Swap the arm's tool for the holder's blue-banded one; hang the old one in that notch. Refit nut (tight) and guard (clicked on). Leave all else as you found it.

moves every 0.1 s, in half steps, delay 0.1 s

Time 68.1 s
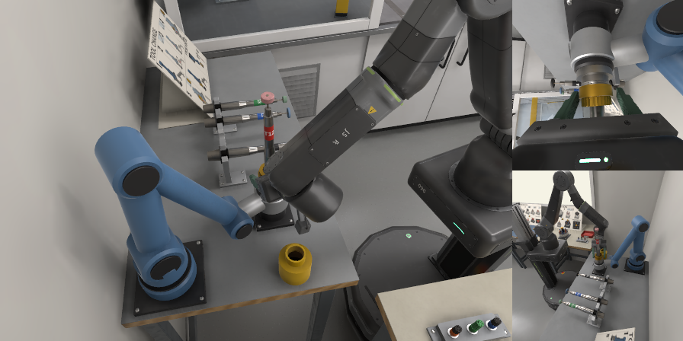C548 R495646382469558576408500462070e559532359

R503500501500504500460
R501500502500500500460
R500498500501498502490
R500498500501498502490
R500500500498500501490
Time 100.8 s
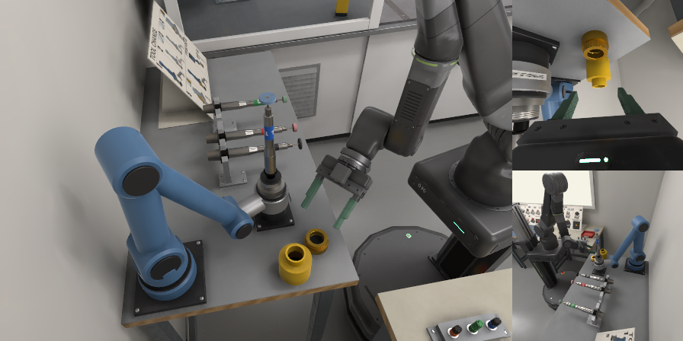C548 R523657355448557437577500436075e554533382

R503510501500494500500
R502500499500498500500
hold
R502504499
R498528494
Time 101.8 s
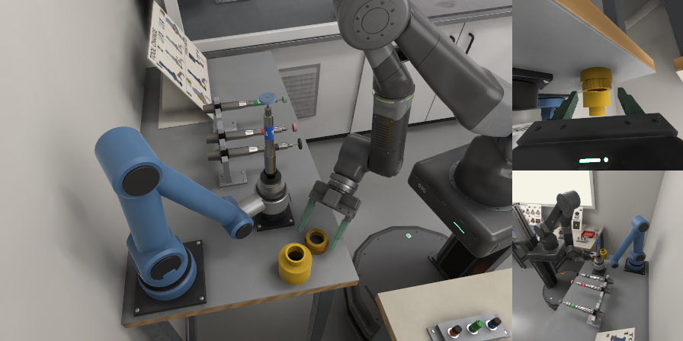C548 R521678353452557433582500442075e535555382

R503510501
hold
hold
R503498501500500500460
R503498501500500500460
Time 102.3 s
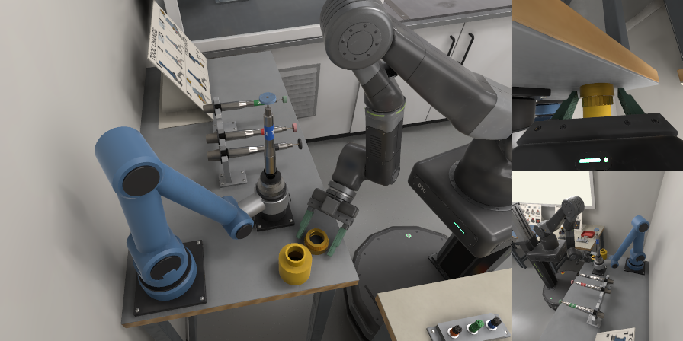C548 R521682352452557433581500442075e533560381

R503498501500500500460
hold
R502498499500500500460
R502498499500500500490
R502498499500500500490
R502498499500500500490
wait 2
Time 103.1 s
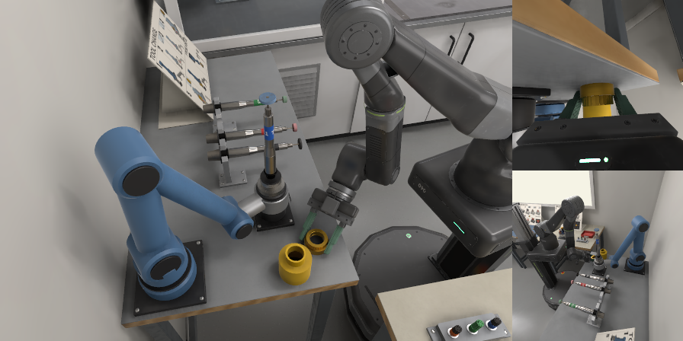C548 R521682352453557433581500442058e533559381

hold
R503498501
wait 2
R503484501
R503464501
R503426501500498500500
R502390499499496503500
R503376501499496503500
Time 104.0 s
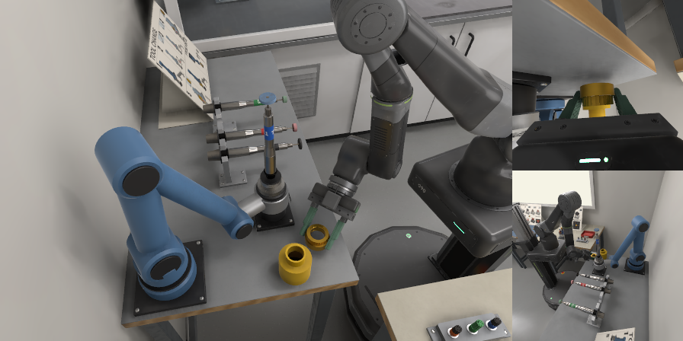C548 R521674352453557433582499442058e539550382

R504376499500494500500
R502376499
R502376499498496501500
R503378501
R503378501
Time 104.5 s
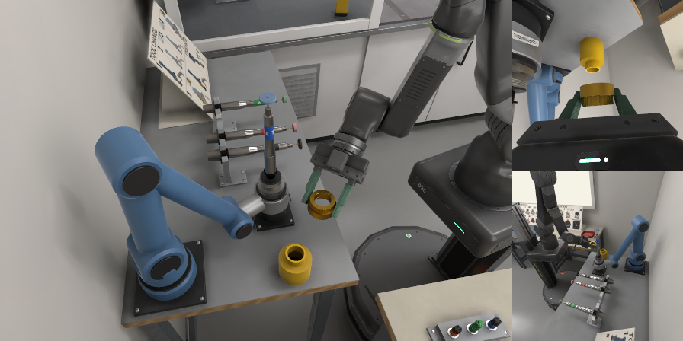C548 R521640352455557431584500446058e573520385

R502376499
R500376500
R498378501
R496380505
R486388515499496498500
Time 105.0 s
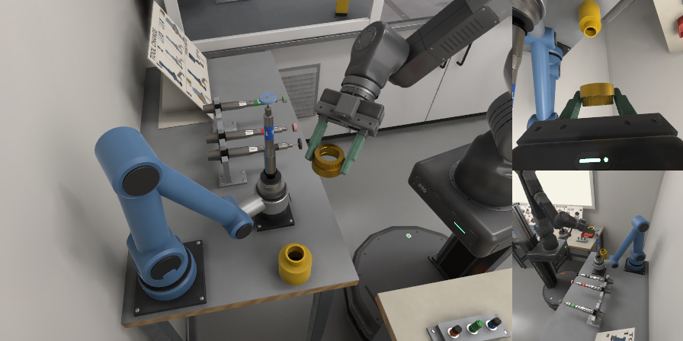C548 R521607353456557431584500446058e609508383

R472398526499492498500
R450424544498488501500
R434450557498484501500
R427476564498484501500
R427492564498484501500
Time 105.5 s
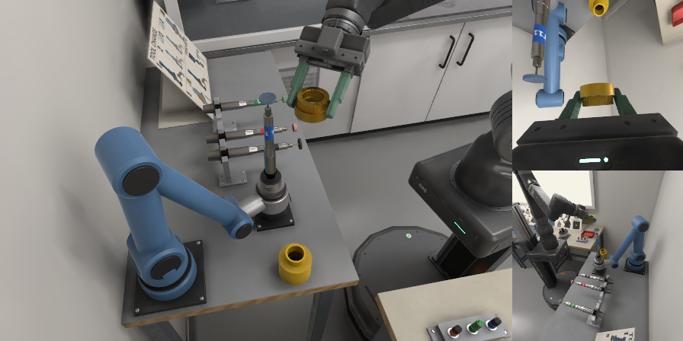C548 R509582364463557427589500455058e607508387

R434504559500486500500
R446510549500488500500
R470512527
R492514506501498502500
hold
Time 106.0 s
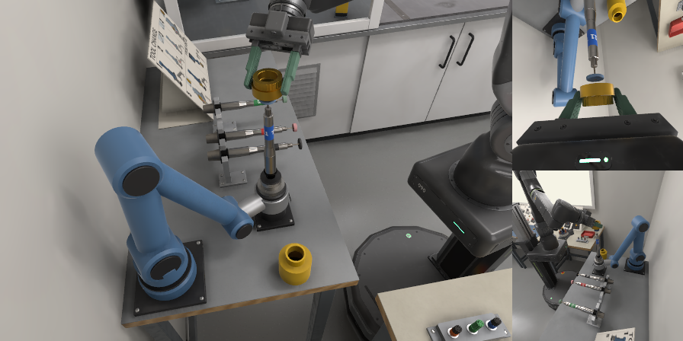C548 R495584376471557423594499465058e591513396

hold
R503498501
hold
R503500498
R503508498
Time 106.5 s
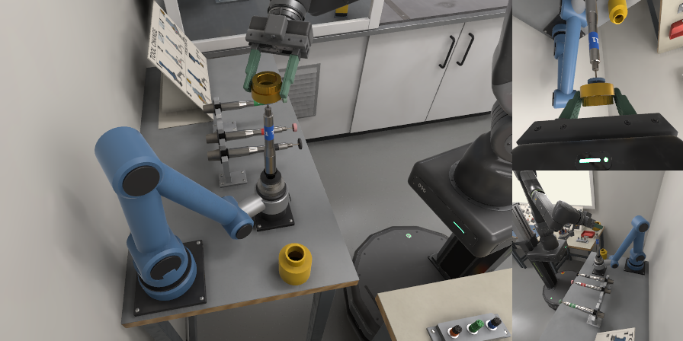C548 R495586376471557423594500465058e591513396

R503518501
R503528501
R502530499
R503524498
R503520498
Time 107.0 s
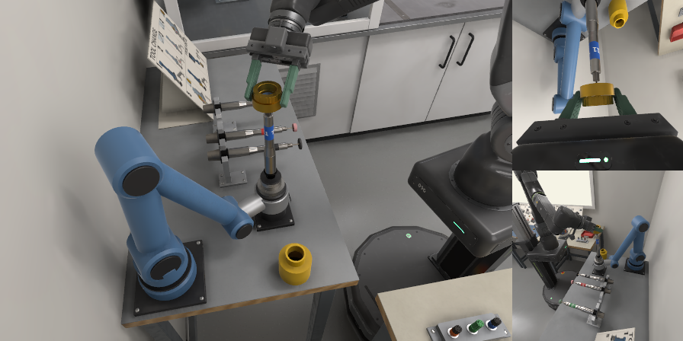C548 R495592376471557423594500465058e588514397

R502516499
R502512499
R503506498
hold
hold
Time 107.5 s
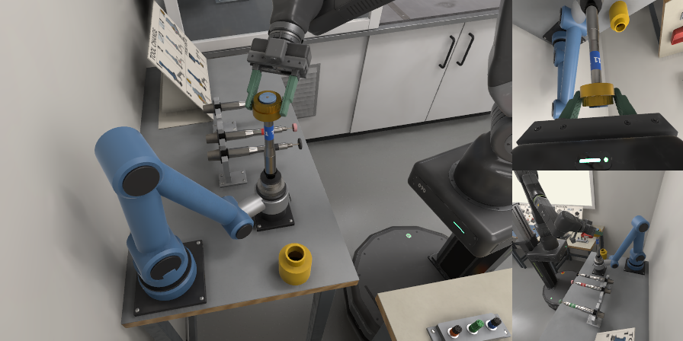C548 R495596376471557423594500465058e586515398

hold
hold
R504526499498490501500
R504558499498480501500
R502590499500470500500
R505610497502464499500
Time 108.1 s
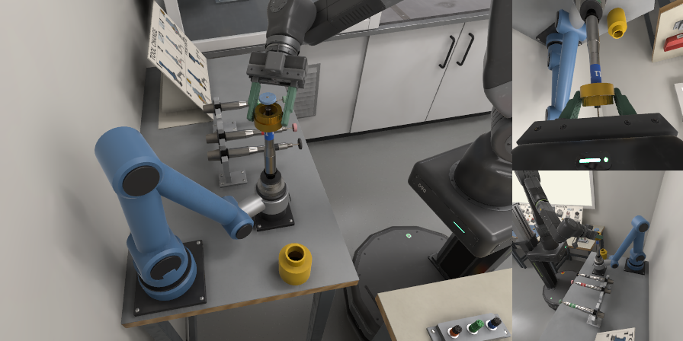C548 R496608376482557420598500478058e576521402

R505618497500462500500
R506614498500464500500
R506602498500470500500
R506584498500480500500
R504554499501490502500
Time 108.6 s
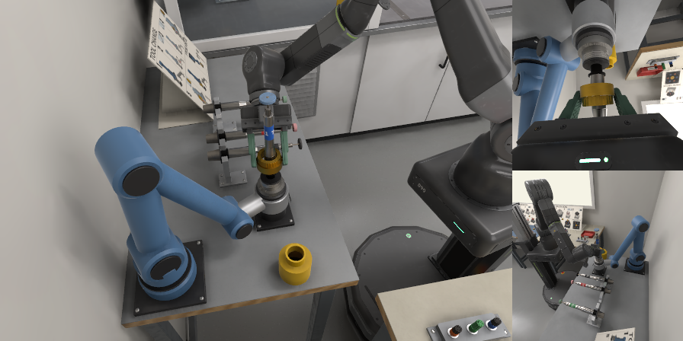C548 R497638376507556418600500508058e554539410

R504528499
R504512499
R503502501
hold
hold
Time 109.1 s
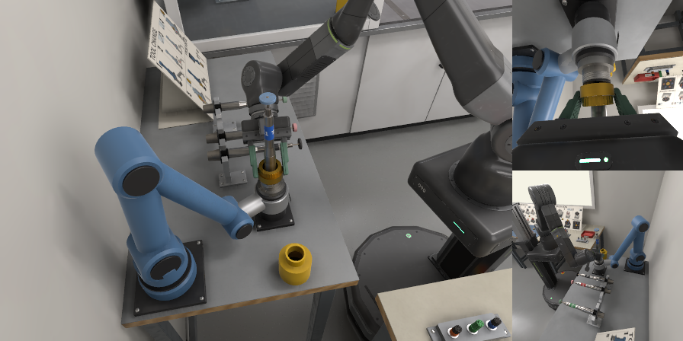C548 R497642376508557418600500509058e552541411

hold
hold
R502496499
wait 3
R504500499
R504506499
R504510499
R504512499
R503510501
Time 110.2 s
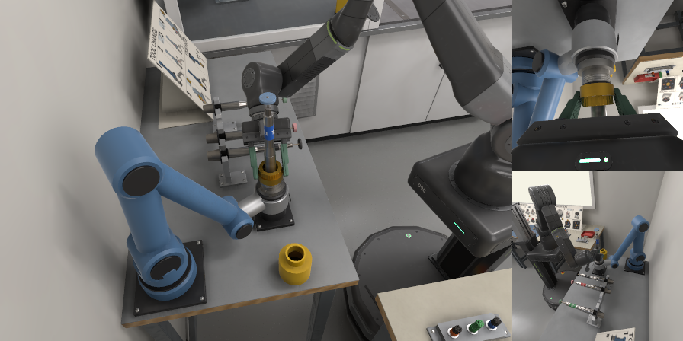C548 R497644376508557418600500509058e552542411

R502508499
R503504498
hold
hold
R502502499500520500500
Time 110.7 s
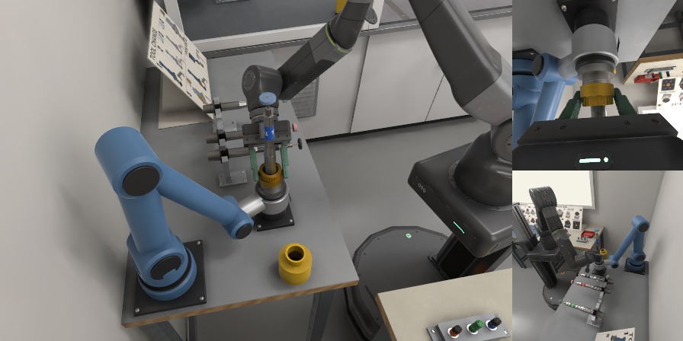C548 R497645376508557418600500509058e551543411

R499502498500542500500
R496502498500560500500
R494500499500574500500
R494500499502578499500
R496500501502574499500
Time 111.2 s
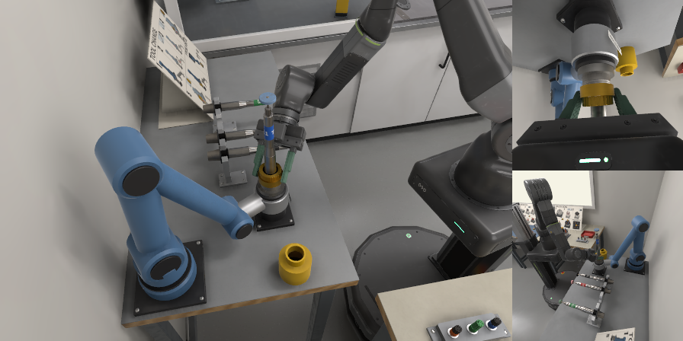C548 R495645376461556427588500453058e559533406

R497500502502568499500
R498500501502564499500
R499500503501560497500
R501500502501556497500
R501500502499554498500
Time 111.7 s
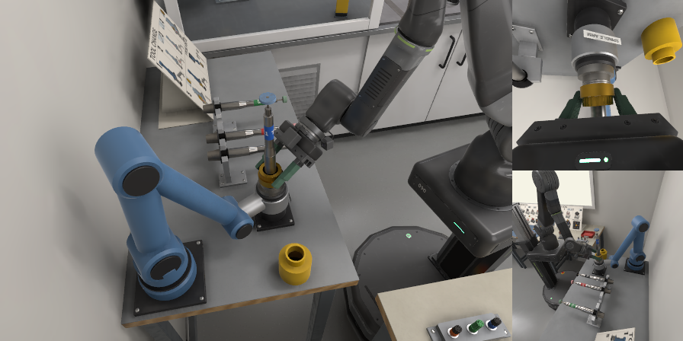C548 R494645378428556459550500413058e563527390

R501500502499552498500
R502500503499550498500
R504500502499548498500
R504500502499548498500
R504500502499546498500
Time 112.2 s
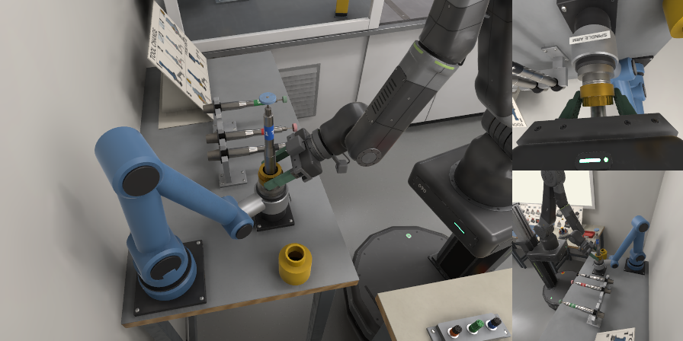C548 R493645379418557502498500400058e568523368

R506500501499544498500
R506500501497546499500
R506498501497550499500
R506498501497560499500
R507498503497566499500
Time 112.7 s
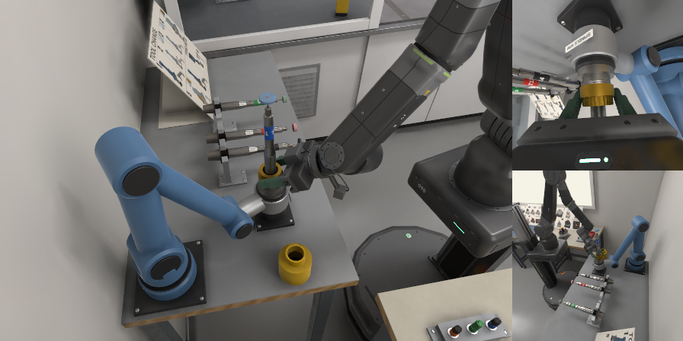C548 R494646381426557536457500410058e570523365

R508498502498572501500
R508498502498578501500
R509498499498568501500
R508500497498550501514
R507500496498528501512
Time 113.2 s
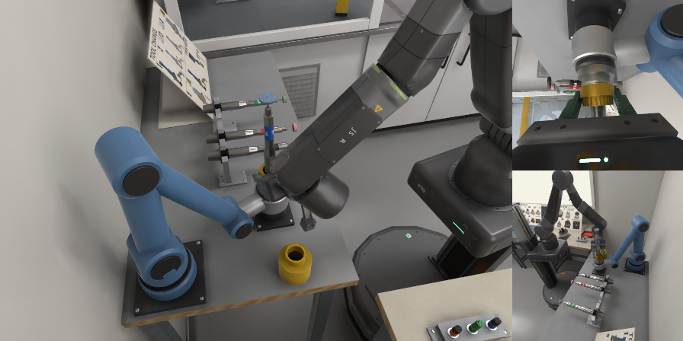C548 R495646382467557575409500459058e560531359

R504500495498510501500
hold
hold
R500498500500484500500
R497496499500462500500
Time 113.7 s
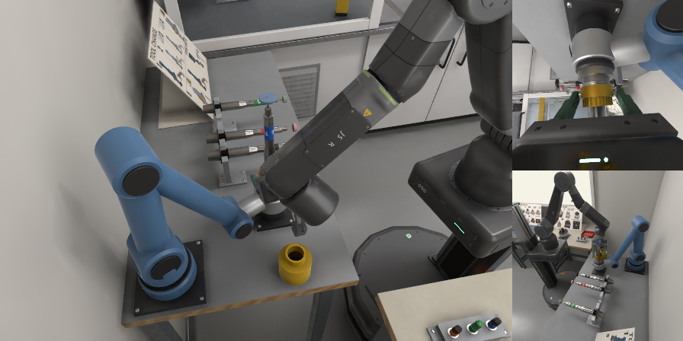C548 R495646382469558576408500462070e559532359

R494494499501442502500
R495496496499426503500
R496498493500422500500
R498500494500428500500
R500500493500434500500
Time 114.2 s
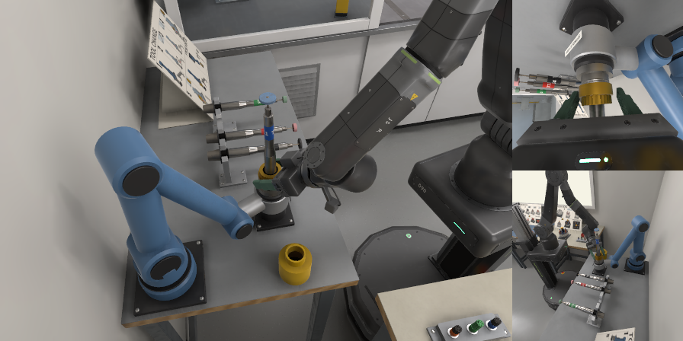C548 R494645381428557539452500412070e569524364

R501498494500442500500
R502498496501450502500
R501498497501452502500
R498498494501452502500
R500498493501454502500
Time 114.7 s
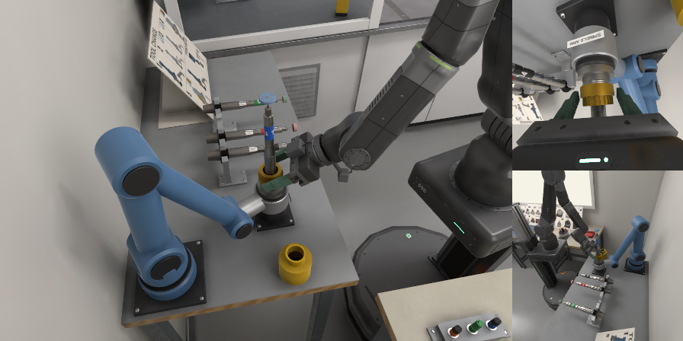C548 R493645380418557504495500400070e570523367

R502498492500452500500
R503496493500450500500
R503498493499448503500
R503498493499444503500
R503498493498442501500
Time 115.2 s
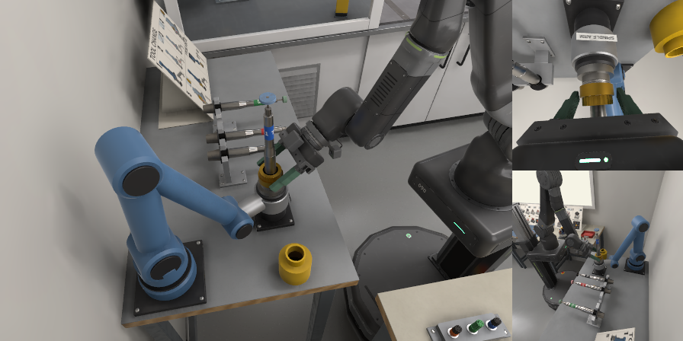C548 R494646378427557463545500411070e564526385

R505496494498440501500
R505496494499438503500
R505496494499432503500
R507498496499424503500
R509498499500418500500
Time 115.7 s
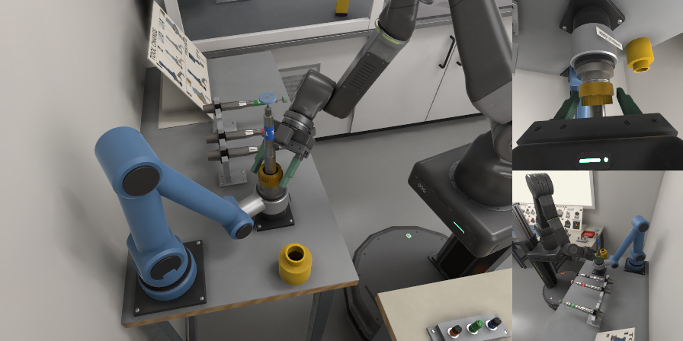C548 R495645376461557427588500453070e560533406

R509498499500416500500
R510498500500426500500
R507498500498446501500
R504496499499468503460
R502496499499488503460
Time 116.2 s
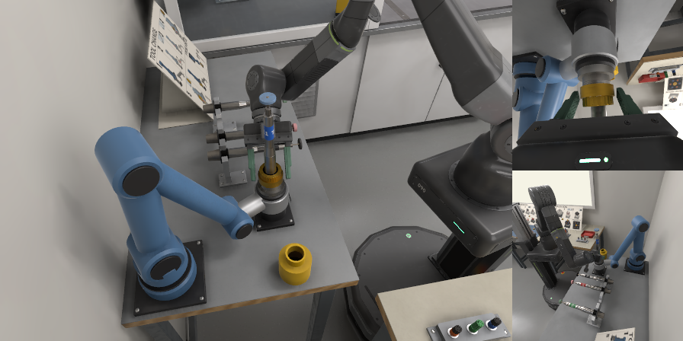C548 R497646376507557418600500509070e551543411

R502498499500498500460
R502498499500500500460
R500498500500500500490
R500498500500500500490
R500498500500500500490
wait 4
R499498498500520500500
R496498498500542500500
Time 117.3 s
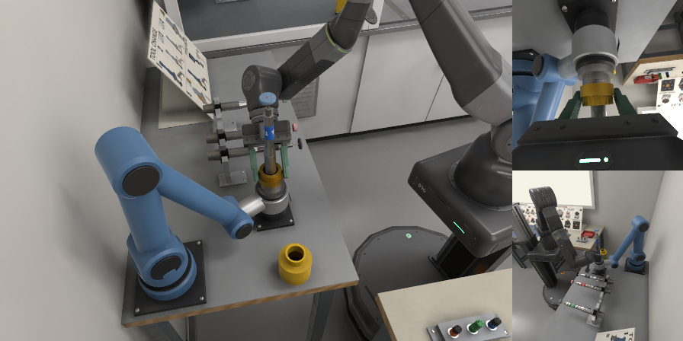C548 R497645376507557418600500508058e552542411

R493498497500562500500
R492498498500574500500
R491498501500578500500
R492498503500574500500
R494498502500568500500
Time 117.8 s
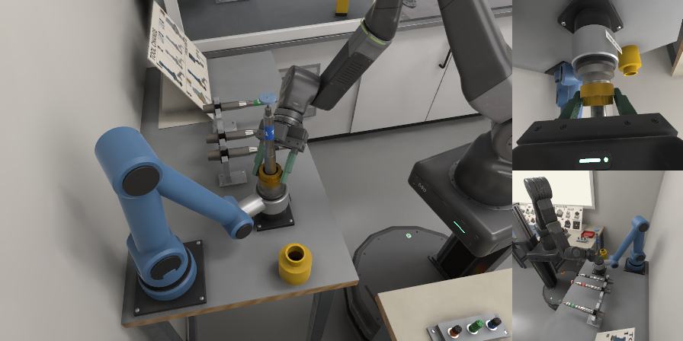C548 R495646376461557427588500453058e559533406

R495498503500564500500
R497498502500560500500
R498498504500556500500
R499498503499554498500
R499498503499552498500
